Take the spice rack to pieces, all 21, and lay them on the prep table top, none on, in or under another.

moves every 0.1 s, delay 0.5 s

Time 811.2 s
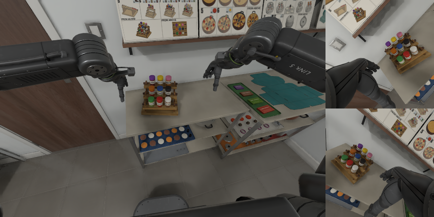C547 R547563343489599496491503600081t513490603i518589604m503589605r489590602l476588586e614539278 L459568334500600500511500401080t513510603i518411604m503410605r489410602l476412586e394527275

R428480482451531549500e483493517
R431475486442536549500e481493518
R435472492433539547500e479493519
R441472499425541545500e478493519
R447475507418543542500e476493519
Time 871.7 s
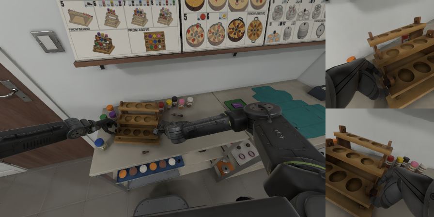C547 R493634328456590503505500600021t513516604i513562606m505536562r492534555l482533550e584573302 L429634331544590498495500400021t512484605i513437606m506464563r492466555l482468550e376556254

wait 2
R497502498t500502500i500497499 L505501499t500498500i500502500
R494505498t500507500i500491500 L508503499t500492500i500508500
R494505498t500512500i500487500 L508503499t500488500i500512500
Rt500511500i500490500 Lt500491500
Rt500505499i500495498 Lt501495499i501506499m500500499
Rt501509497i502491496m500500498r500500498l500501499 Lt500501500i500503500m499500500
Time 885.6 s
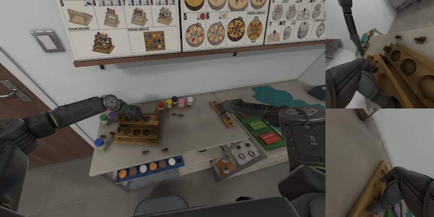C547 R608649378540591510479498598045t512500605i511577607m506537553r492536547l482535543e603565291 L462627345502596530400501505054t513505604i513414605m505463562r491466555l482467550e395567279

R473474490498493502500i501506498m500499506r500499503l501498503 L499499499t501473498i501525500r500500497
R454476483497488503500i501507498m500499506r500498506l500498504 L499497499m500500497l501500498
R442478479496485503500m500500505l500499502 L499492499m500500497r500500498
R437479478495484503500i501503499m500500504r500500503l500500501 L499485499t502476498r500500498l501500498
R435479477495483504500i501502500r500500502l501500501e503484498 L499477499m500500497r500500498l500500498
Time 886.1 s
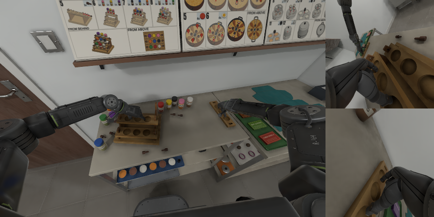C547 R608647378540591509479500598050t512496605i511580606m506537553r492536547l482535543e603564290 L462627345502596530400500505044t512499605i513420606m505463561r491466555l482467549e395567278

R434480477495483504500r500500502e499485502 L499471499
R433481477495483504500i500501500l500500501e496485506 L499468500t501476498m500500498r500500498l500500498
R433481477495483504500l500500501 L497469494
R433480477495483504500r500500501l500500501 L492478482500498500500m500499498r500499498l500499498
R432480476495483505500l500500501 L486488469500496500500e478488478
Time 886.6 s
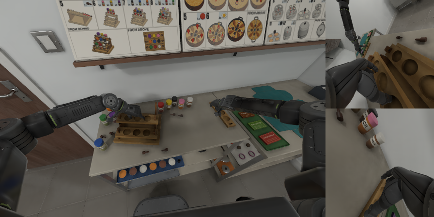C547 R588638371535593512462503592060t513490603i512588604m506536561r492534553l482533546e608557287 L462625345502596530400500505042t513497605i513421606m505463557r492466552l483467547e394566278

R431480476495483505500l500500501 L482496462500494500500
R431481476495483504500l500500502e480488518 L481501460500493500500
R432482477495483504500e478488519 L482507461500494500500r500499499l500499499
R434483478495484504500e475488520 L483512462499494500500
R435481478495484504500e474487519 L483514462499494499500
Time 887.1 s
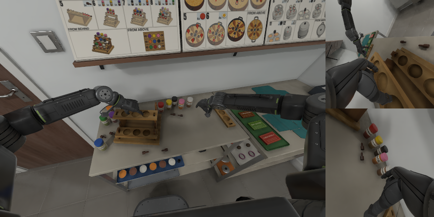C547 R561630363527595513441506580061t513490603i513589604m506536562r492534555l482533548e606551288 L460614342501595530400500504042t513497605i512421606m506463554r492466549l482467544e391560276

R436479477495484504500 L483515461499494499500
R436478477495483504500 L482514461500494500500
R437480476496483504500 L483514461500494500500
R438485476496483505500e467495518 L483515463500494500500
R438492476496484505500e464497518 L483518464499495500500
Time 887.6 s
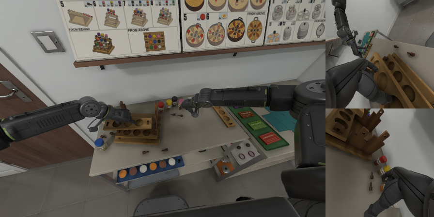C547 R533623354519598512423507564061t513489603i513589604m506536562r492534555l482533550e600547294 L453616327498595530400500495042t513497605i512421606m505462553r492465548l482465543e381558263

R438502477495484505500 L484523466499495500500
R437511478495484504500 L485527468499495500500
R437518479495484504500 L487531471500496500500
R437524479496484504500 L489534475500496500500
R439529479496484504500e449531512 L492537481e498505492
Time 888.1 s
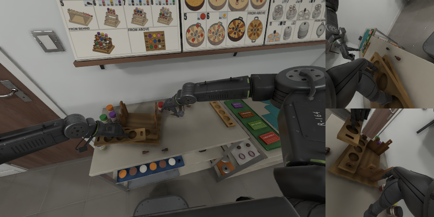C547 R507615345511599509410506543061t513489603i513589604m506536562r492534555l482533550e588542302 L445622311496595530401501486042t513497605i512421606m505462553r492465547l482465543e374559248

R442533480497485505500e449536508 L495538488
R448537482497487504500e453538503 L499536494
R459538486498490504500e462540499 L502530497
R475534491e474532497 L502522498
R490527495 L502514498
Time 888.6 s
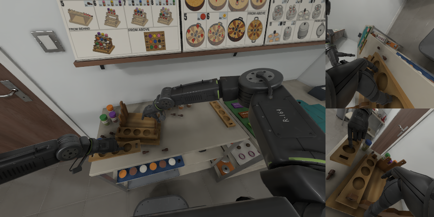C547 R480621336505600504402504521061t513489603i513589604m506536562r492534555l482533550e569547310 L439635299495595529402501479042t513497605i512421606m505462553r492465547l482465543e372560237

hold
hold
L501500499
R501500500500500500500
hold
